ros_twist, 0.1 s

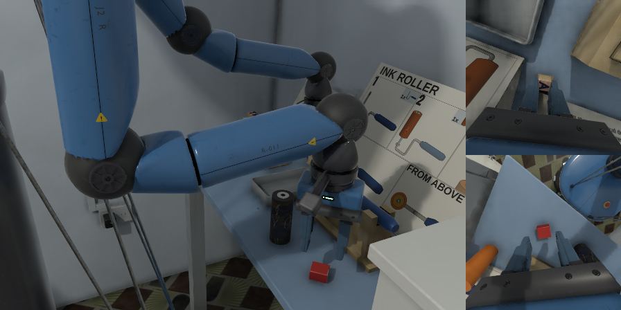R 370 -252 71, 0 0 -100, -72 69 0, 46. L 593 101 25, 1 -8 -100, -17 98 -9, 21. Base. Camera 7 -707 526, 36 81 -46, 92 -40 1

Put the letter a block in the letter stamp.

right_twist: {linear: {x: 0.000, y: 0.000, z: 0.000}, angular: {x: 0.00, y: 0.00, z: 0.00}}
right_gripper: {position: 0.046}
left_twist: {linear: {x: 0.000, y: 0.000, z: 0.070}, angular: {x: 0.01, y: 0.01, z: -0.17}}
left_gripper: {position: 0.013}
cmd_vel: {linear: {x: 0.000, y: 0.000}, angular: {z: 0.00}}
